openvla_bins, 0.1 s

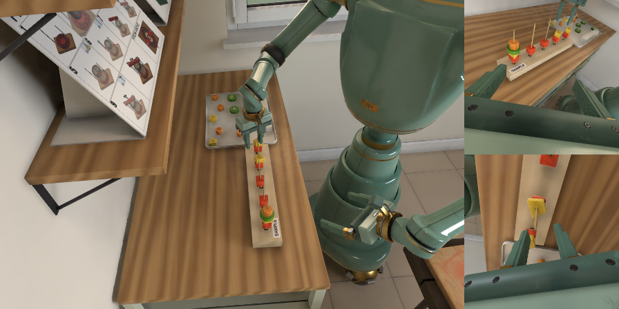R 75 -42 1163, 6 69 72, -88 38 -29, 40. L 279 144 875, -58 -13 81, 73 -52 44, 110. Camera 1719, -6 -69 -72

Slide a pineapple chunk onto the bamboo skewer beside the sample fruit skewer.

127 127 129 128 132 132 86 128 128 128 128 128 128 255
